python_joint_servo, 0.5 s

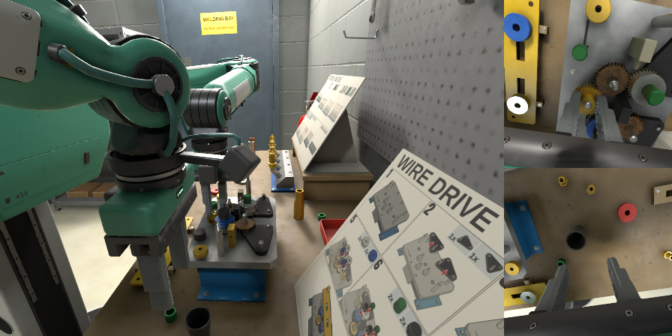R joints 123 39 -125 112 110 -70 50, 534 -188 163, 0 0 -100, 21 -98 0, 48. L joints 96 28 -98 115 -88 83 8, 478 55 107, 0 0 -100, 98 21 0, 19. Torso joints 569. Base. Camera 693 -382 379, -27 90 -36, 96 27 -4
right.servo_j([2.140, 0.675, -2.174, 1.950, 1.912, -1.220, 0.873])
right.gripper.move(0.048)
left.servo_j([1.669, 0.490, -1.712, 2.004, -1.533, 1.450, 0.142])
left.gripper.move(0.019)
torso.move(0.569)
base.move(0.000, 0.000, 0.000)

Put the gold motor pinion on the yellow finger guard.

left.servo_j([1.698, 0.494, -1.684, 2.007, -1.493, 1.477, 0.138])
left.gripper.move(0.000)
